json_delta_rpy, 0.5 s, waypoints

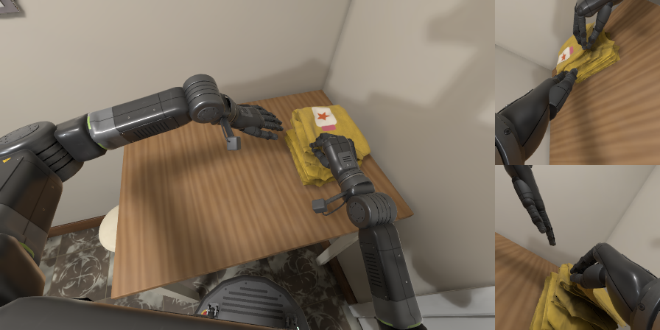R 501 -131 113, 71 29 -64, 61 19 77, 0, tips 16 39 126, 22 52 126, 4 51 126, -13 47 122, -28 48 110. L 498 58 116, 14 9 -99, -55 84 0, 30, tips 55 -104 74, 27 -144 97, 5 -153 102, -18 -145 97, -40 -122 85. Base. Camera 89 9 583, 57 7 -82, 12 -99 -1

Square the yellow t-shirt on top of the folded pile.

{"right": {"position": {"x": -9.3, "y": 10.2, "z": -20.4}, "rotation": {"roll": -1.5, "pitch": -1.9, "yaw": -1.1}, "thumb": {"thumb_x": 0.9, "thumb_y": 23.0, "thumb_z": -8.6}, "index": {"index_x": -1.8, "index_y": -12.6, "index_z": -4.9}, "middle": {"middle_x": 0.3, "middle_y": -7.0, "middle_z": -3.3}, "ring": {"ring_x": 0.0, "ring_y": -0.1, "ring_z": 0.0}, "little": {"little_x": 0.1, "little_y": 0.0, "little_z": 0.0}}, "left": {"position": {"x": 0.1, "y": 0.0, "z": 0.0}, "thumb": {"thumb_x": 0.5, "thumb_y": 0.2, "thumb_z": 0.0}, "index": {"index_x": 0.1, "index_y": 0.0, "index_z": 0.0}, "middle": {"middle_x": 0.1, "middle_y": -0.1, "middle_z": -0.1}, "ring": {"ring_x": -0.2, "ring_y": 0.0, "ring_z": 0.1}}}
